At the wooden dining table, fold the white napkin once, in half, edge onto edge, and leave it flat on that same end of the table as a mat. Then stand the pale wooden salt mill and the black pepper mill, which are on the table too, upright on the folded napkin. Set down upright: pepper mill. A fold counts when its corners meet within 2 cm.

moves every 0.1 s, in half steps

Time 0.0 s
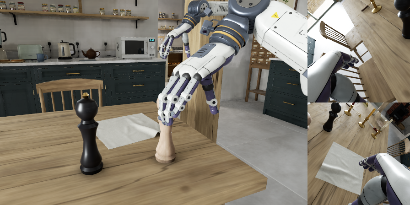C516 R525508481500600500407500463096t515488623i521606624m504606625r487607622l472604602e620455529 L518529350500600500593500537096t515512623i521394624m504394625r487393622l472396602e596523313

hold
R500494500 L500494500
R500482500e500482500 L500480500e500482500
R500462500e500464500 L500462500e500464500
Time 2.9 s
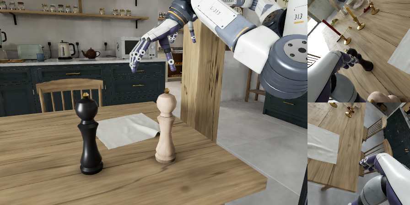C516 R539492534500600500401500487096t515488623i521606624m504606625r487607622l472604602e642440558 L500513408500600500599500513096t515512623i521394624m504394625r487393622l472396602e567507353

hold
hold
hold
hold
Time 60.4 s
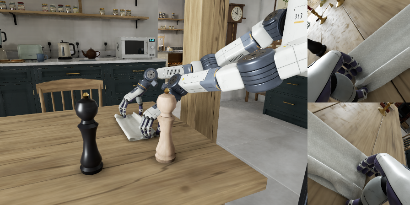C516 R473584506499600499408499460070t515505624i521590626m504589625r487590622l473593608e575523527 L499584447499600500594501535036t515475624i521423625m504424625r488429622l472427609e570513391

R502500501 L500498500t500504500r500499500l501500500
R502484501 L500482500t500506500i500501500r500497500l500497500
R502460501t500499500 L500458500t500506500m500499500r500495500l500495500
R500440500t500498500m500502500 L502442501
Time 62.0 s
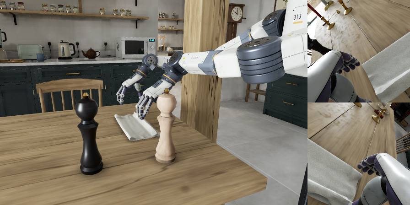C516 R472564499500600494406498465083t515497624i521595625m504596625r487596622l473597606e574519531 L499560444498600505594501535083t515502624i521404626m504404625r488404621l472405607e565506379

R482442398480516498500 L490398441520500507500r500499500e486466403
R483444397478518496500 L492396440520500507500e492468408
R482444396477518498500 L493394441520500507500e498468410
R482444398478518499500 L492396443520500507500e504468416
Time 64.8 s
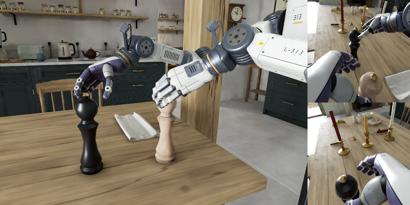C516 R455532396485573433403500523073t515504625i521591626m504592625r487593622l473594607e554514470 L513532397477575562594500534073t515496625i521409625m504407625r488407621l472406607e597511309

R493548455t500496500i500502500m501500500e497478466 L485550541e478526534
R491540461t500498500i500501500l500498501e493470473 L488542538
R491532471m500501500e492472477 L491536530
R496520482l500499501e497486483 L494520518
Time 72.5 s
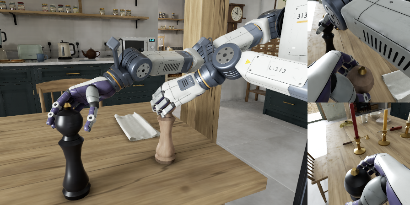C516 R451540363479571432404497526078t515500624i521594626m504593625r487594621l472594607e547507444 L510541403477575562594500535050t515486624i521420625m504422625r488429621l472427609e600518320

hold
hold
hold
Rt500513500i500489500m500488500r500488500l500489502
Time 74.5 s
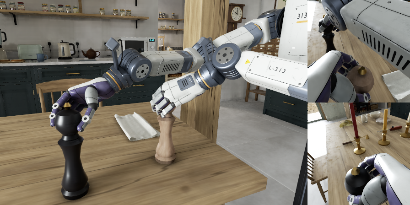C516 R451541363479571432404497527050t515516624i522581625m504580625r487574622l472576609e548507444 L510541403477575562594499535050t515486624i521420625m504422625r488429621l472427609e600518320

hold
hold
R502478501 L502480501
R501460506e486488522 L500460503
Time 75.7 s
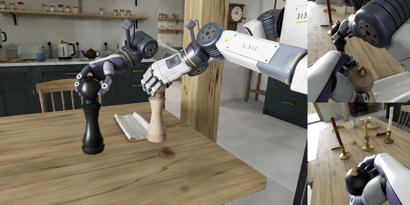C516 R456528396479571432404497527049t514516624i522581625m504580625r487574622l472576609e544515480 L502528418479575563594499533050t514486624i521420625m504422625r488429621l472427609e588511331

R519494617500498500500 L477494550499502502500e472492546
R518496619 L475494551e473490547
R518496619 L475496551500502500500e475492549
R518496619 L475496551e477490550
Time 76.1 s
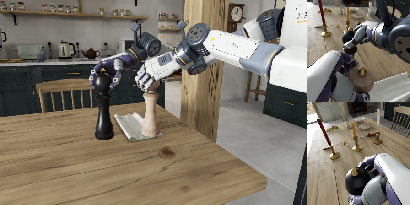C516 R460528420479571432404497526049t514516624i522581625m504580625r487574622l472576609e549517501 L497528428480575563595499531050t514486624i521420625m504422625r488429621l472427609e583510340

R517496616500498500500t505530492i498481497 L475496551500502500500e477488550
R519496617 L475496551e478488551
R520498616 L474498553500502500500e478478548
R519500617 L474500553500502500500e476466547
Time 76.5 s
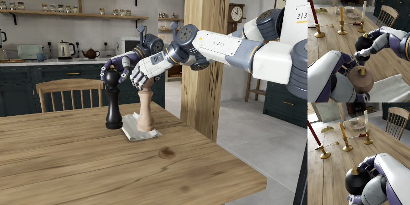C516 R463527439480571432403497526049t516516624i521582625m504580625r487574622l472576609e557515520 L493528437481575563595499530050t514486624i521420625m504422625r488429621l472427609e578507350

R520500616 L473498555t504469493e476456547
R519500617 L474500553499502502500e477456550
R522500617 L474500553e480460555
R520500616500498500500 L474500553500502500500e484458557
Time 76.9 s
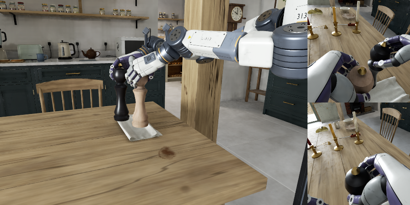C516 R467528462480571432403497526049t516516624i521582625m504580625r487574622l472576609e568508536 L487528447481575563596500529050t515486624i521420625m504422625r488429621l472427609e574499360

R520500616 L474500553e487460562
R519504610 L475504551502502501500e490468565
R515522589t502530492i499480497 L481522540e496486556
R510540561 L486540527
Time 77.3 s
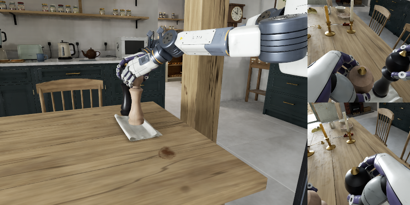C516 R470531485480570432403497525049t515516624i521582625m504580625r487574622l472576609e578498547 L482531458482575564596499527050t515486624i521420625m504422625r488429621l472427609e572493372

R506548529 L492548511
R501542508 L497542500
R501532498 L501530498
R503524500 L504522498
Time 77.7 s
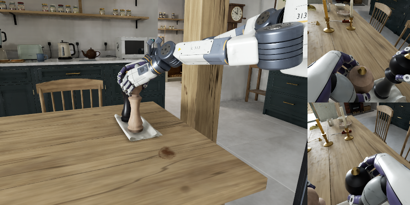C516 R471539487480570432403497525049t515516624i521582625m504580625r487574622l472576609e579499548 L481539459482575564596499528050t515486624i521420625m504422625r488429621l472427609e573497377

L503510500
R502502501
hold
R501498498
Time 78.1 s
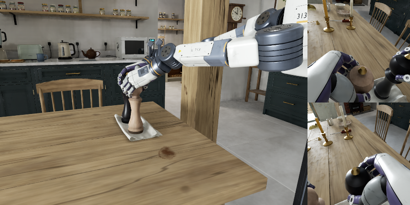C516 R471540487480570432403497525049t515516624i521582625m504580625r487574622l472576609e579500548 L481540459482575564596500528050t515486624i521420625m504422625r488429621l472427609e573498377

hold
L500500500
R500500500 L500502500
hold
R500500500
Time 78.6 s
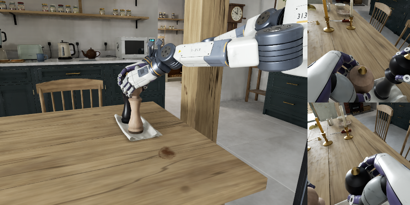C516 R471541487480570432403497525049t515516624i521582625m504580625r487574622l472576609e579500548 L481541459482575564596500528050t516486624i521420625m504422625r488429621l472427609e573498377

hold
hold
R502500501
hold
hold
R500502500
hold
Rt501530492m501488497
hold
hold
L500498500
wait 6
Lt501469493
R500502500t500521496i499486499m501492499 L500500500t501478497i499515498m501508498
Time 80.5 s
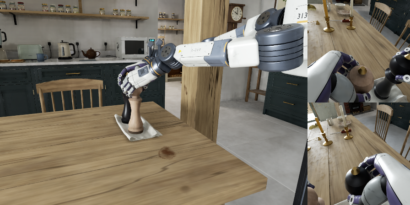C516 R471541487480570432403497525049t515516624i521582625m504580625r487574622l472576609e579500548 L481541459482575564596500528050t515486624i521420625m504422625r488429621l472427609e573498377

Rt500506500i500496500m500498500 Lt500494500i500504500m500503500
Rt500499500i500501500m500501500r500501500l500501500 Lt500501500i500499500m500499500r500499500l500499500
Rt500497500i500503500m500503500r500504500l500504500 Lt501503500i500496500m500496500r500496500l500496500
Rt500494500i500505500m500505500r500507500l500507500 Lt501505500i500495500m500494500r500493500l500493500
Rt500482500i500514500m500516500r500519500l500518497 Lt500516499i500485500m500486500r500482501l501483499
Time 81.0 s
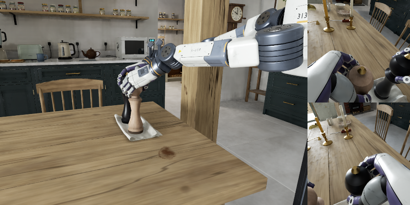C516 R471541487480571432403497525055t515514624i521585625m504582626r487576622l472579610e579500548 L481541459482575564596500528057t516489625i521417626m504419626r488426621l472424609e573498377

Rt500485500i500513500m500513500r500516500 Lt499512500i500488500m500486500r500484501l501485498
Rt500492499i500506499m500506499r500511500 Lt499507500i500494500m500492500r500486500l501491498
Rt500499500i500498500 Lt499500500l500495499
R500500500 Lt500499500i500501500r500497499l500498500
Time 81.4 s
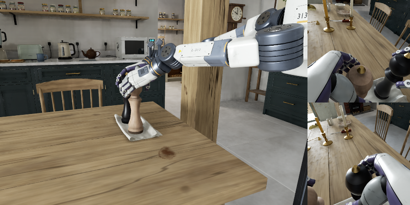C516 R471541487480570432403497525082t515499624i521596625m504595625r487594622l472595607e579500548 L481540459482575564596500528082t515502624i521405626m504405626r488407622l473408608e573498377

Ll499498499
hold
hold
Ll500499500
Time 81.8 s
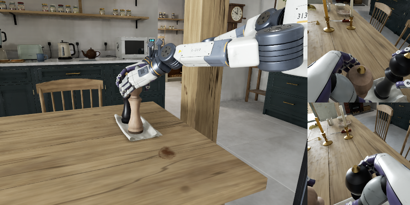C516 R471541487480570432403497525080t515499625i521594626m504594625r487594622l472595607e579500548 L481541459482575564596500528081t515501624i521406626m504405626r488405622l472405607e573498377

hold
R500502500 L500502500
hold
hold
R500502500
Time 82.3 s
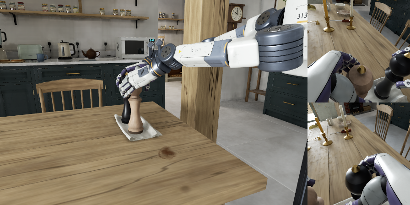C516 R471541487480570432403497525080t515499625i521594626m504594625r487594622l472595607e579500548 L481541459482575564596500528081t515501624i521406626m504405626r488405622l472404607e573498377

hold
hold
R505488511 L504488491
R507474525 L508476479
R511454543 L511456461
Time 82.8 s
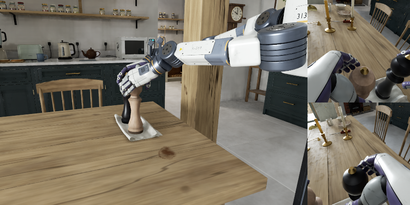C516 R472539490480570432403497525080t515499625i521594626m504594625r487594622l472595607e580498549 L482538456482575564596500528081t515501624i521406626m504406626r488405622l472404607e573498374

R517444552 L515442452
R520434561 L517430446
R523434564 L521430446e499464426
R531434559 L529430457e500452431
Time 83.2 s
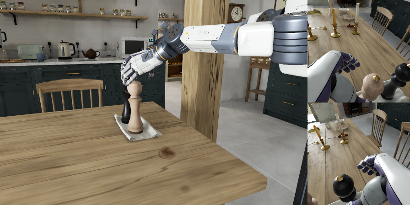C516 R475528500480570432403497525080t515499625i521594626m504594625r487594622l472595607e586486554 L485526447481575564596500528081t515501624i521406626m504406626r488405622l472404607e573493360

R539440552 L537436470e502452442
R536448543 L536448481
R529462531 L530462489
R516482516 L515482496
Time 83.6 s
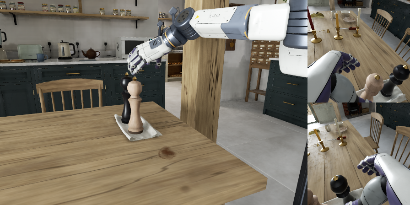C516 R482517509480571432403497525080t515499625i521594626m504594625r487594622l472595607e593468557 L492516442482575564596500528081t515501624i521406626m504406626r488405622l472404607e573486351

R504496508498500499500
R499502502 L499500502
hold
hold
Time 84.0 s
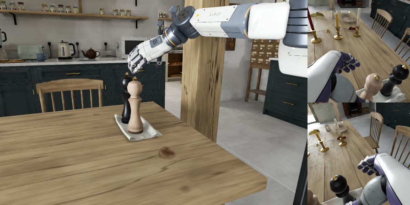C516 R483517510480570432403497525080t515499625i521594626m504594625r487594622l472595607e594467557 L492515442482575564596500528081t515501624i521406626m504406626r488405622l472404607e573485350

hold
hold
hold
hold
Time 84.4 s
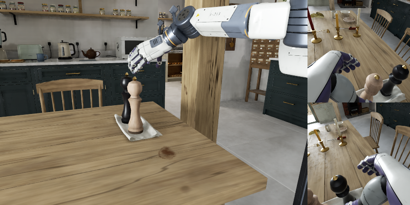C516 R483517510480570432403497525080t515499625i521594626m504594625r487594622l472595607e594467557 L492515442482575564596500528081t515501624i521406626m504406626r488405622l472404607e573485350

hold
hold
hold
hold
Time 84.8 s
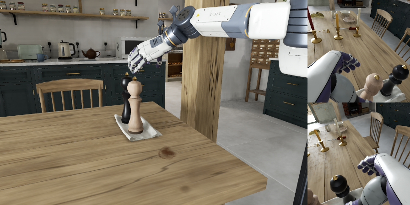C516 R483517510480570432403497525080t515499625i521594626m504594625r487594622l472595607e594467557 L493515442482575564596500528081t515501624i521406626m504406626r488405622l472404607e573485350

done
